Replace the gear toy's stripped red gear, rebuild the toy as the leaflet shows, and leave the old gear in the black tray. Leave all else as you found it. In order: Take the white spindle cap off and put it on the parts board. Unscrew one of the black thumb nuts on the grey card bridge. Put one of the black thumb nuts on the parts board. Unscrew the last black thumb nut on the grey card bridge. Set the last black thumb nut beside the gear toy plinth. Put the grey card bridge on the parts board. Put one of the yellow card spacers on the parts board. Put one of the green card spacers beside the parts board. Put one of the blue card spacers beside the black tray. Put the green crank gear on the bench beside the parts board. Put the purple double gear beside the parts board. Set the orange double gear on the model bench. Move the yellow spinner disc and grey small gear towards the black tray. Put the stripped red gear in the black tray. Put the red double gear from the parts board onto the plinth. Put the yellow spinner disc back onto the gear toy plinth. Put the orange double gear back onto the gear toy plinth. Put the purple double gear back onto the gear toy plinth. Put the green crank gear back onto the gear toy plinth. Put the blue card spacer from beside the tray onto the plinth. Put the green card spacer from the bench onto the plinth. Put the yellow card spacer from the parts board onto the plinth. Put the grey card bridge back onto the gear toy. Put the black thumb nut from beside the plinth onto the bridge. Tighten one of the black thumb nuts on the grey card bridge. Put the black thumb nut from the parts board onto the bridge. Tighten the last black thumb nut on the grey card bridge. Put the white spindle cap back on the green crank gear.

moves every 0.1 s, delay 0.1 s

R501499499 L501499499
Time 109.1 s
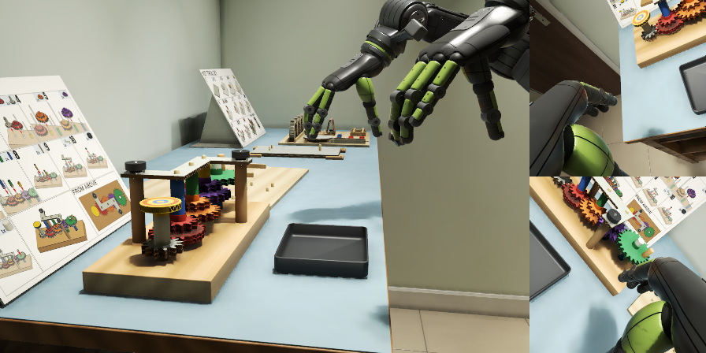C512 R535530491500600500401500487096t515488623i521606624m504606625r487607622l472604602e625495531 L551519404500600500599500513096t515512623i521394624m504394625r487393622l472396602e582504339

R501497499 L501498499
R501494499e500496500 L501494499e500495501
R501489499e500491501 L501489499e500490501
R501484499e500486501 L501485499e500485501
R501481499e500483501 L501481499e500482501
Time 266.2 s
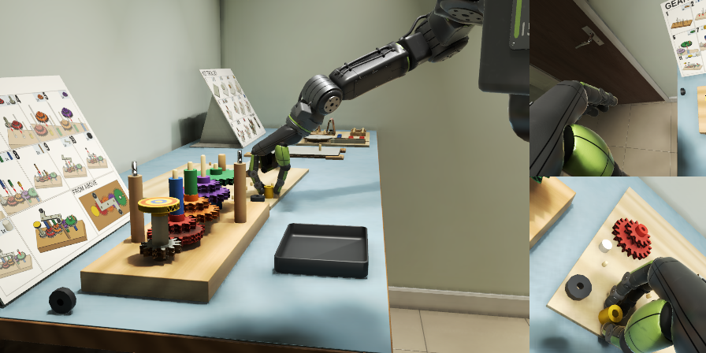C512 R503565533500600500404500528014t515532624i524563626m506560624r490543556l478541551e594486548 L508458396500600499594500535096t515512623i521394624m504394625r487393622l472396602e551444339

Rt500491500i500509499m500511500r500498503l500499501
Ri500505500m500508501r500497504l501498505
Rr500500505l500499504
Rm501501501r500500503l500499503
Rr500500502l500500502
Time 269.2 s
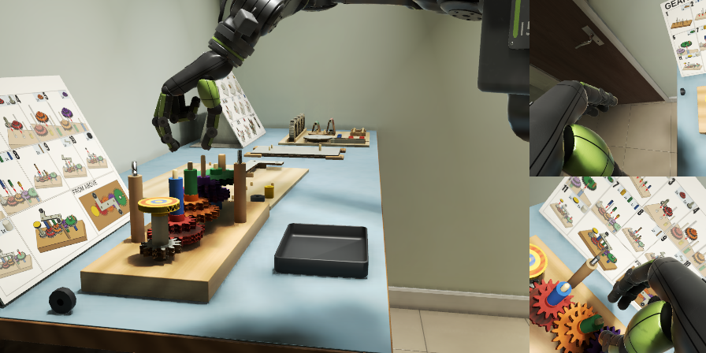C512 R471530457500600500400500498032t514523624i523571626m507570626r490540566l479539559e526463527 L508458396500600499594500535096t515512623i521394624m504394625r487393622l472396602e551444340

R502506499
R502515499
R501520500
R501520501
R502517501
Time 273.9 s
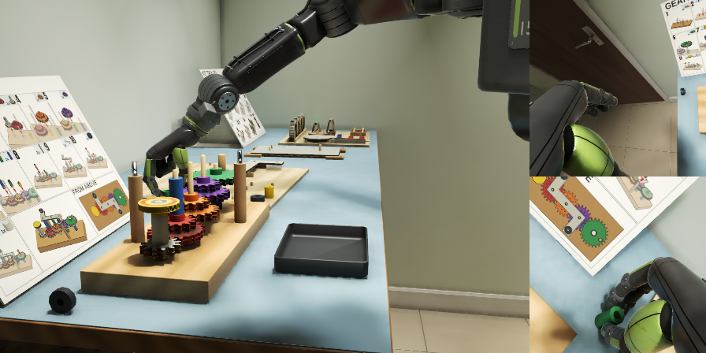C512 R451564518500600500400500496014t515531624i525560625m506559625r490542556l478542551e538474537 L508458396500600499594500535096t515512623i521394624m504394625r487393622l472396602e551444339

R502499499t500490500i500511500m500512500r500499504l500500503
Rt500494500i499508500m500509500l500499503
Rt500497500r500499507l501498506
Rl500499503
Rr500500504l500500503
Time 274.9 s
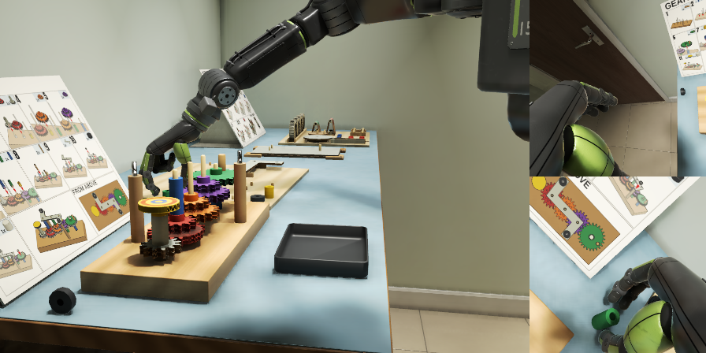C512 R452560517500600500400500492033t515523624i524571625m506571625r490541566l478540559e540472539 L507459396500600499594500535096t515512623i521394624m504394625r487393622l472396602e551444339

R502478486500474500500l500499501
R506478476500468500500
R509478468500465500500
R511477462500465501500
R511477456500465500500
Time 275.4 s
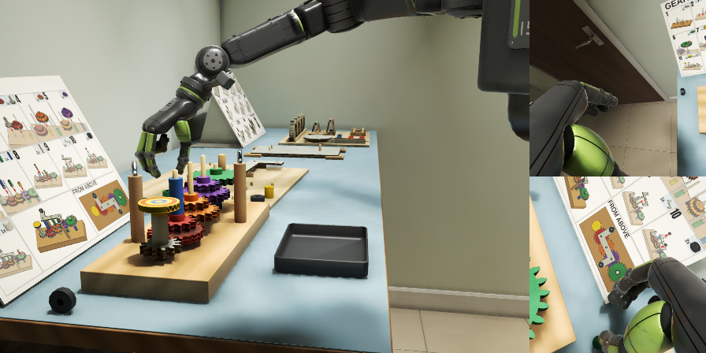C512 R454548505500600500419500441033t515523624i524571625m506571625r490541566l478539560e540472539 L507459396500600499594500535096t515512623i521394624m504394625r487393622l472396602e551444339

R512477452500466500500
R513478449500468500500
R513478449500469500500e477496484
R511477449500470500500e475495479
R511478450500470500500e473496476
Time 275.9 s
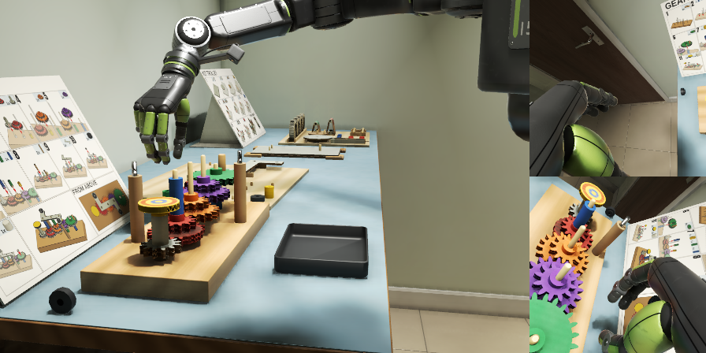C512 R459538481499600500464500407033t515523624i524571625m506571625r490541566l478539560e533471533 L507459396500600499594500535096t515512623i521394624m504394625r487393622l472396602e551444339

R513480450500469499500e471495470
R514482449500467499500
R514485449500464500500
R512490451500459500500
R510495456500456500500e468501441
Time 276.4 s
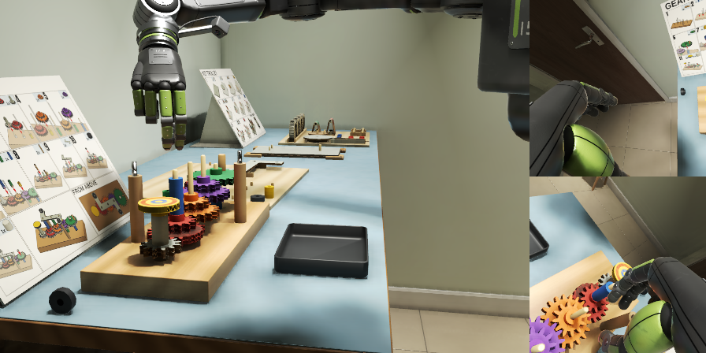C512 R466528453500600500525500403033t515523624i524571625m506571625r490541566l478539560e517468517 L507458396500600499594500535096t515512623i521394624m504394625r487393622l472396602e551444339

R507504469500461500500e475503447
R504511484500470500500e485508459
R503510495500483500500e492505477
Re498501491
hold
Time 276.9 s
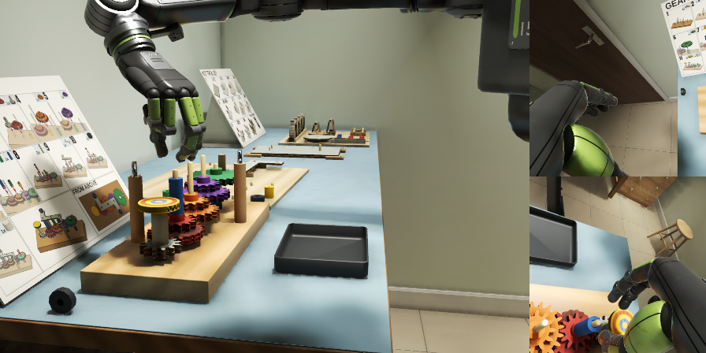C512 R468531439500600499577499436033t515523624i524571625m506571625r490541566l478539560e506470495 L507459396500600499594500535096t515512623i521394624m504394625r487393622l472396602e551444340

hold
hold
hold
hold
R502499499
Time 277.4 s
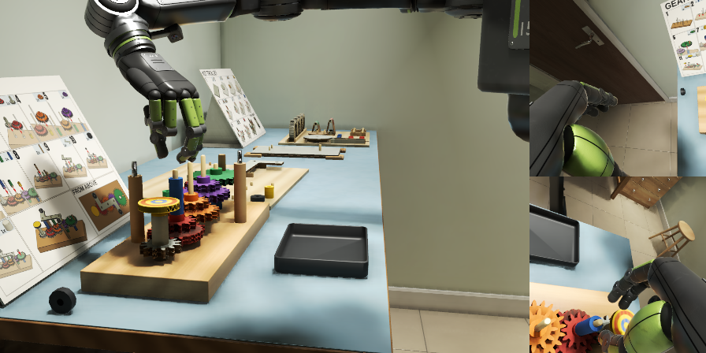C512 R469531439500600499577500437033t515523624i524571625m506571625r490540566l478539560e506470494 L508459396500600499594500535096t515512623i521394624m504394625r487393622l472396602e551444339

R502499499
hold
hold
R500506502
R499514505
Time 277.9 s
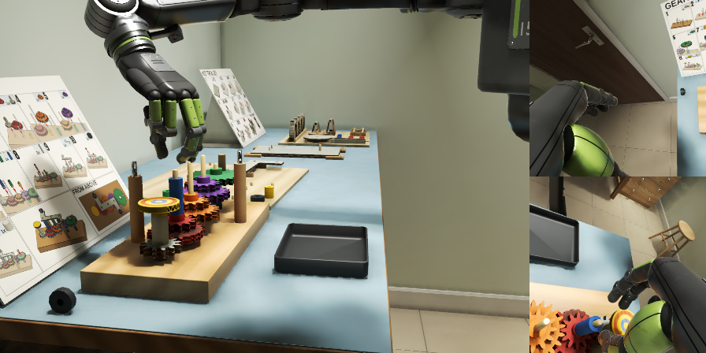C512 R468532440500600499577500436033t515523624i524571625m506571625r490540566l478539560e506471494 L508458396500600499594500535096t515512623i521394624m504394625r487393622l472396602e551444340

R499520504
R500522502
R501519501
R502514500
R503507499
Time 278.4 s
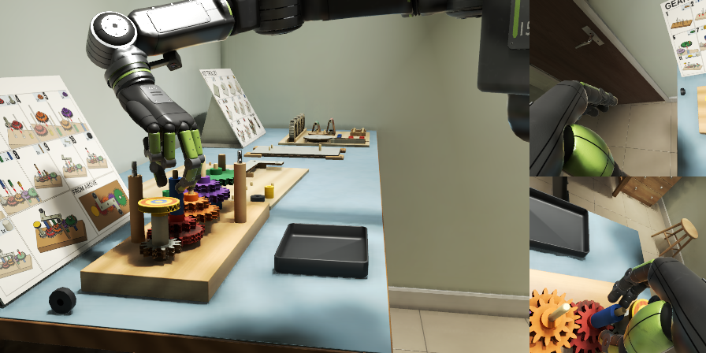C512 R468543441500600499577499436033t515523624i524571625m506571625r490540566l478539560e506477493 L507459396500600499594500535096t515512623i521394624m504394625r487393622l472396602e551444340

hold
hold
R501498500
hold
Rt500505500i500494500m500495500
R503498498t500511500i500488500m500489500
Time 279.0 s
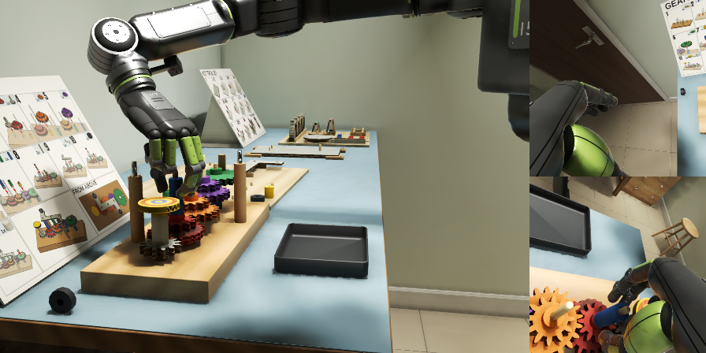C512 R468543441500600499577500436032t515523624i524570626m506570625r490540566l478539560e506477493 L508458396500600499594500535096t515512623i521394624m504394625r487393622l472396602e551444339

Rt500506500i500494500m500495500
Rt500505499i500497499m500498499r500500499l501500499
R502499499t501509497i499496498m500496498r500500497l501501497
Rt501507498i499496499m500496499
R502497499t500503500m500498500r500500497l501500497
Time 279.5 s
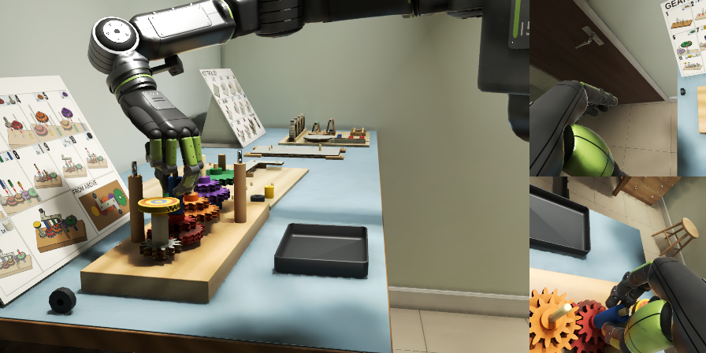C512 R468543441500600499577500436014t515533623i523562625m506562624r490541564l479540557e506477493 L508458396500600499594500535096t515512623i521394624m504394625r487393622l472396602e551444340

R502490499t500505499r500500497l500500498
R502482499t501507498i500496499m500498499l500500498
R501477499t501508498m500497499r500500497l500501498
R500474499i499496499l501501498e499488499
R501471500t500508498r500501497l500501498e498484499
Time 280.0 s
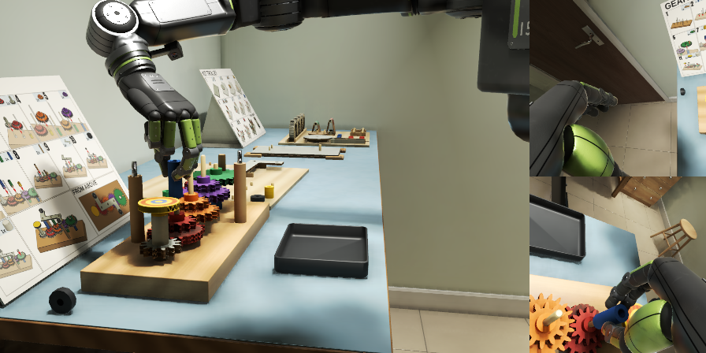C512 R468536441500600499577500436013t516533624i524561625m506562625r490540560l479540554e506474494 L507458396500600499594500535096t515512623i521394624m504394625r487393622l472396602e551444339

R503471500t500509497i499494498m500495498l500501498
R507474498500499500500r500501498
R513480495t500507498i499495498m500496498r500501498l500501499
R525494490500498500500m500496499l500501499
R537510486500497500500i499496499m500497499r499501499
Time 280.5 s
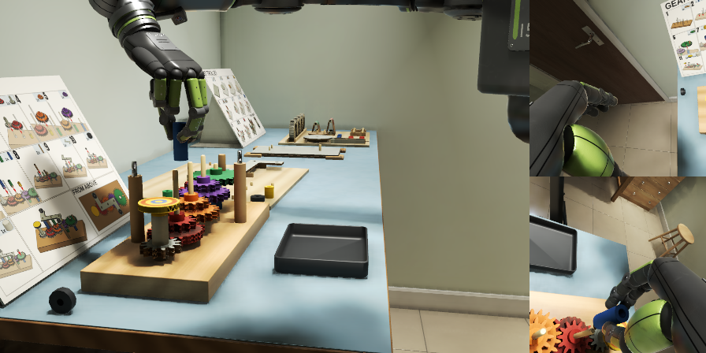C512 R472523439500600499578500437013t515533624i524561625m506561624r490542557l478542551e507467497 L507459396500600499594500535096t515512623i521394624m504394625r487393622l472396602e551444340

R541524486500497500500t501508498r499501499
R538531487500497500500t501509498i499495499m500496499e502511506
R532535488500497499500t501511497i499494498m500495498e501512501
R525537488500497500500t501512497m500494498e499515496
R519542489t501509497m500495498e499519494
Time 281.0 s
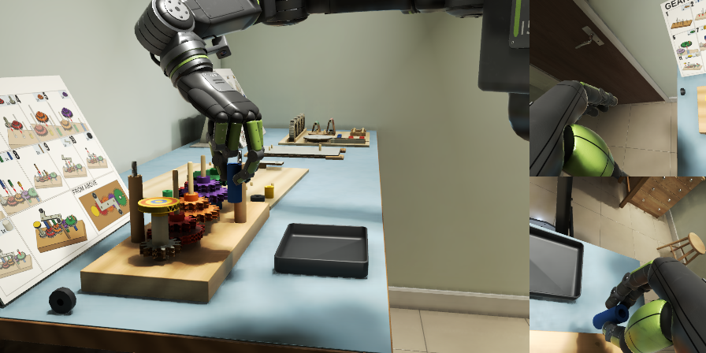C512 R491539432500600500582500442013t515533624i523561625m506561625r490543556l478542551e509472502 L508458396500600499594500535096t515512623i521394624m504394625r487393622l472396602e551444339

R515543492t501508498i500496499m500496498e498521491
R511537496e499519492
R507530499499499500500t501510497i499495499m500495498e500516494
R504521499t501508498i499496499m499496499e500510495
R502514500
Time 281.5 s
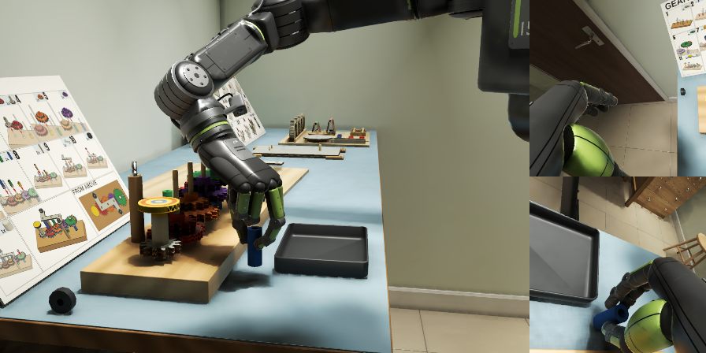C512 R497561429500600499583500444013t515533624i524561625m506561625r490543556l478542551e508482498 L508459396500600499594500535096t515512623i521394624m504394625r487393622l472396602e551444340

R501507500
Rm500496498
hold
Rt501510497i499495498m500496498
Rt500508498i499496499m500497499
Rt500503500i500499500m500499500
Rt500499500i500501500m500501500
Rt500497500i500503500m500503500
Rt500495500i500505500m500505500
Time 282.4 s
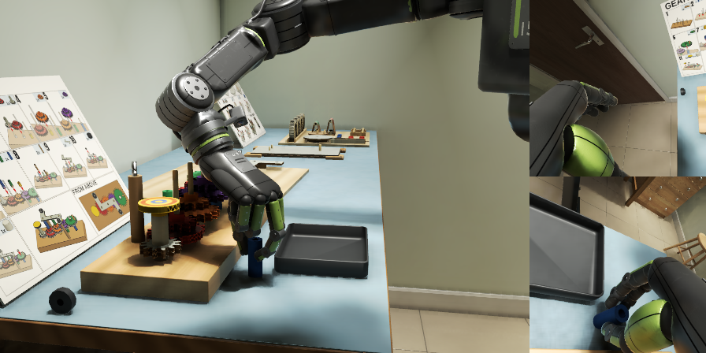C512 R496563429500600499583499444014t515532624i524561625m506562625r490543556l478542551e508483498 L508459396500600499594500535096t515512623i521394624m504394625r487393622l472396602e551444340

Rt500491500i500509500m500509500r500500503l501498503
Rt500493500i500507500m500506500r500499504l500499503
R501498500t500496500i500504500r500498507l500499504
Rr500499504l500499502
Rr500501503l500500502
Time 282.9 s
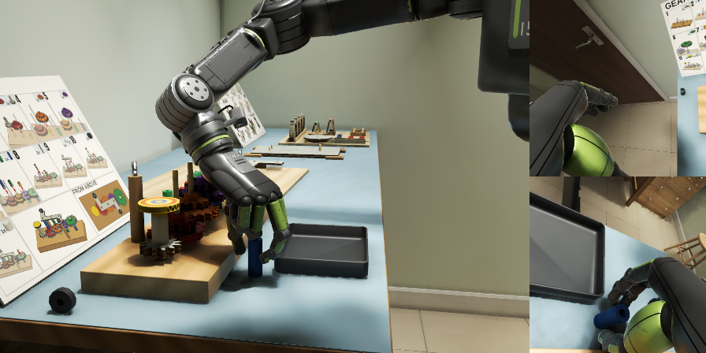C512 R496563429500600499583500444032t515524624i524571625m506570625r490541560l478541554e508483498 L507459396500600499594500535096t515512623i521394624m504394625r487393622l472396602e551444340

Rr500500502l501499504
Rr500500502
R500497499
R500490499r500500501
R501482499500501500500m501500501r500499501
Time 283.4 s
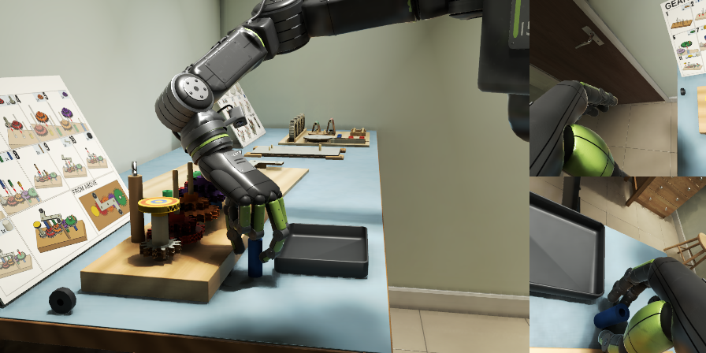C512 R496562429500600499583500444032t515523624i524571625m506570625r490541565l479539559e508483498 L507459396500600499594500535096t515512623i521394624m504394625r487393622l472396602e551444340

R502474500500503500500
R502468501500507500500
R500460504500517500500
R498456510501528500500e513476532
R495457519500534500500
